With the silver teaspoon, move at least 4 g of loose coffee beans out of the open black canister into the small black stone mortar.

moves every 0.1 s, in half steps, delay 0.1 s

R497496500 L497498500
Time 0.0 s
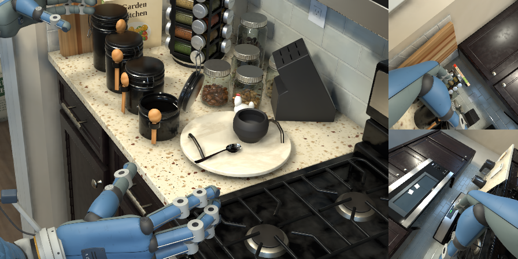C534 R494687482555491583582488445154t526483696i537667699m507668700r478668694e433626375 L425682665598502478478509403154t526517696i537333699m507332700r478331694e304603682

Ri499500500m500497500
Ri496500500m500469498r500484502
Ri493500499m501430477r500434490
Ri491500499m503414440r502406454
Rm503437432r504419417
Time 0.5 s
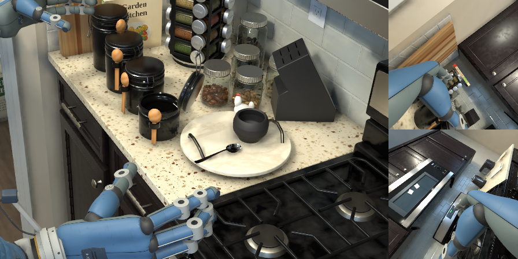C534 R494687482554491583582488445132t526483696i532666698m507614688r478623692e433626375 L425682665598502478478509403154t526517696i537333699m507332700r478331694e304603682

Rm503473451r504462426
hold
Rm500498490r500500488
Rm500500493
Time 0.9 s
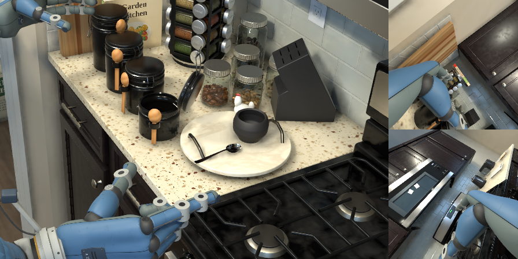C534 R494687482555491583582488445110t526482696i527667697m511570626r482564609e433626375 L425682665598502478478509403154t526517696i537333699m507332700r478331694e304603682

R498496503t500506502i500486502
R497498510498502503500t500512502i500481502
R500504524493504507500i500483501
R503510544487508515500t500512500i500487500
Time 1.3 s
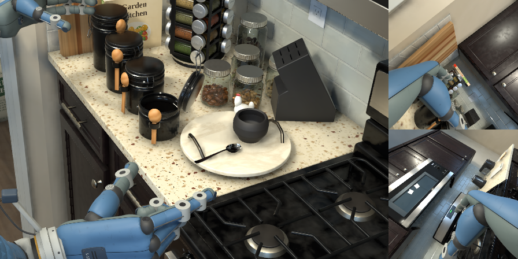C534 R494687483555492583582488444094t527491698i527651700m511570620r481564607e434626376 L425682665598502478478509403154t526517696i537333699m507332700r478331694e304603682

R505516565482510522500t500510499i500487500
R510522586478512528500t500510499i500487500
R511526599474514533500t500512500i500487500
R511530606471516534500t499513500i499487500
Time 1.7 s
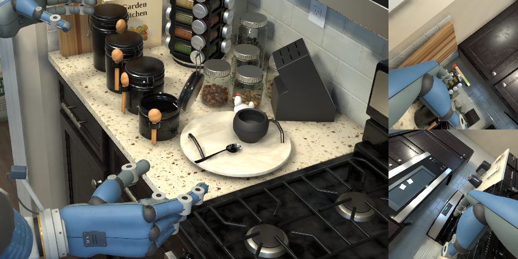C534 R496691493560506580580492441073t527504698i527635700m511570620r481564607e443622388 L425682665598502478478509403154t526517696i537333699m507332700r478331694e304603682

R511530609470516535500t500513500i500488494
R510532610470516535500t500511500i502488488
R511530609470514535500t500511500i504488480
R511530609470514535500t500511496i503490485
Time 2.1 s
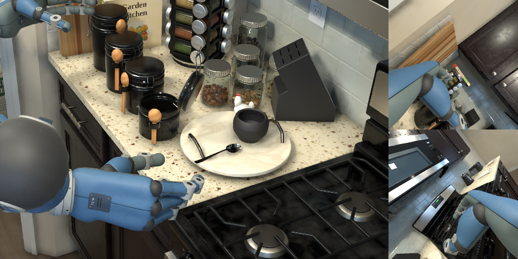C534 R499698509564530571575497434049t527519698i528617690m511570620r481564607e454615411 L425682665598502478478509403154t526517696i537333699m507332700r478331694e304603682

R514530608469514537500t501511490i502490491
R516530609471514538500t502511483i501490498
R517532608471514538500t502509482i501494500
R517532608472516536500t501511487i500495500
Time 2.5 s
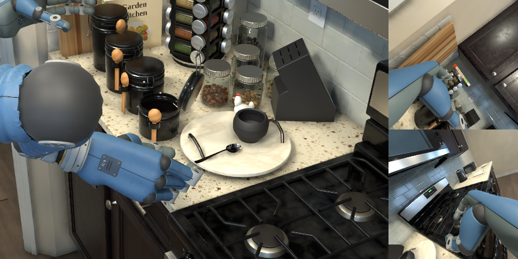C534 R502705526561553559569500427027t528535685i531604678m511570620r481564607e459609434 L425682665598502478478509403154t526517696i537333699m507332700r478331694e304603682

R517532608470514535500t501510494i501496500e509488639
R517532608470514535500t500508499e504496640
R518534606472514536500t500506500
R519534604473514535500t500503500i499500500
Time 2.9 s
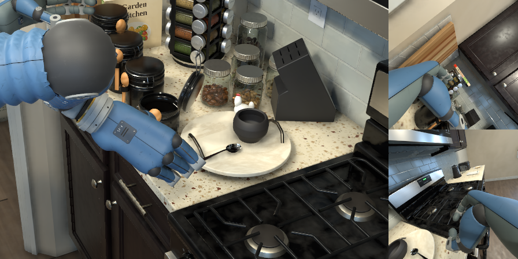C534 R505712543554573543561501421014t529545676i532600678m511570620r481564607e460607457 L425682666598502478478509403154t526517696i537333699m507332700r478331694e304603682

R517538600477512533500t501504499i500497499m500500499r500501498
R518540592481510526500t501500500i500499500m500500501r500501500
R518548579487506518500t500501499i500498499m500500499
R518554564493502510500t500506498i501493497m500500496r500500497
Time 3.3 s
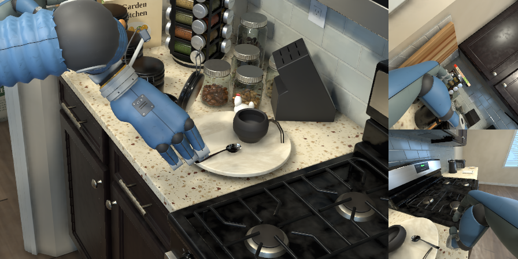C534 R507720559542587527554500416010t530549676i532598678m511570620r481565606e458611478 L425682666598502478478509403154t526517696i537333699m507332700r478331694e304603682

R519558553t500501500i500499500m500501500r500499500
R519554543t500504500i500497500m500500499r500500498
R517546532t500499502i499505502m500500503r500500502
R511534523t500500501
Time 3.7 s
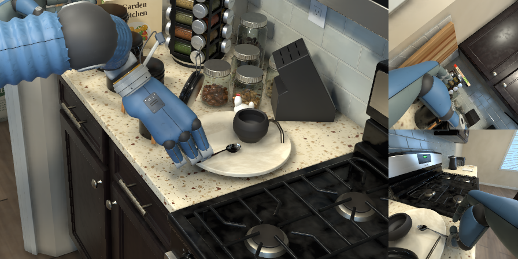C534 R510729568539589524554500416005t530552675i532596678m511570618r481565605e456618488 L425682665598502478478509403154t526517696i537333699m507332700r478331694e304603682

R506522512
R503510502
hold
hold
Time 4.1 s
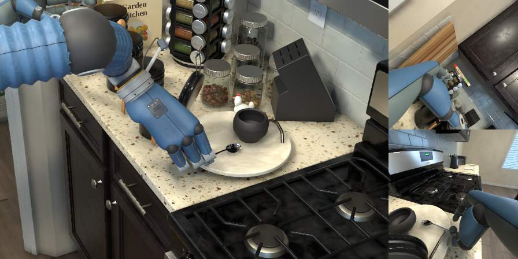C534 R511733571539588525554500416007t530552676i532599678m511570620r481565606e456621490 L425682666598502478478509403154t526517696i537333699m507332700r478331694e304603682

hold
hold
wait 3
R497494493
hold
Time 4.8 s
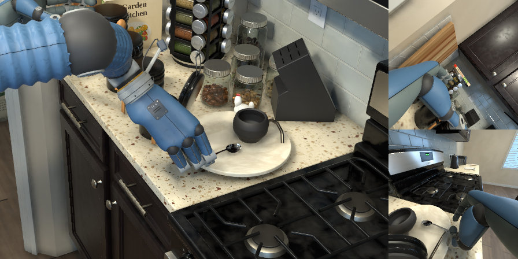C534 R511733571540588526554500416007t530552676i532599678m511570620r481565606e456621490 L425682666598502478478509403154t526517696i537333699m507332700r478331694e304603682

hold
R499496494
hold
hold
R502502504500502500500
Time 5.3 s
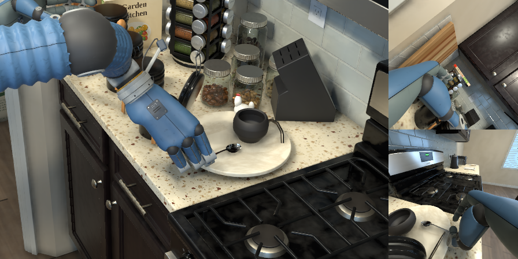C534 R511733571540588526554500416007t530552676i532599678m511570620r481565606e456620489 L425682665598502478478509403154t526517696i537333699m507332700r478331694e304603682

R502508511500504500500
R503518517
R504524518500504500500
R504522512
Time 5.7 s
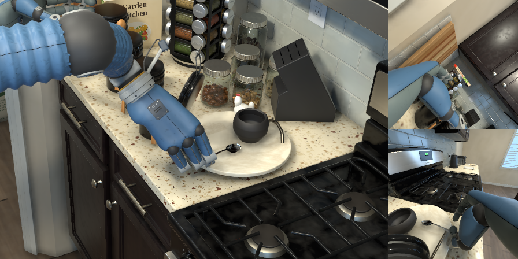C534 R512735573540588525553500415007t530552676i532599678m511570620r481565606e455623493 L425682666598502478478509403154t526517696i537333699m507332700r478331694e304603682

R501520506
hold
hold
hold
